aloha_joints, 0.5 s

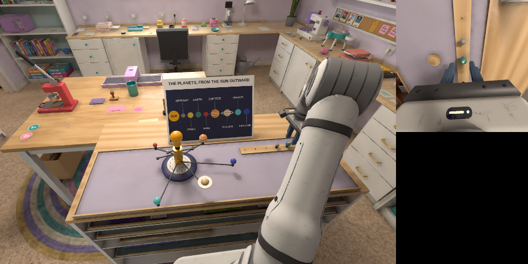R joints 35 38 88 0 54 52, 552 -339 73, 0 0 -100, 100 5 0, 35. Torso joints 520. Base. Camera 6 141 658, 73 -8 -67, -11 -99 0
[0.604, 0.662, 1.536, 0.000, 0.942, 0.914, 0.32, 0.520, 0.000, 0.000, 0.000]

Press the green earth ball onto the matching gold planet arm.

[0.603, 0.673, 1.540, -0.001, 0.925, 0.916, 0.29, 0.520, 0.000, 0.000, 0.000]
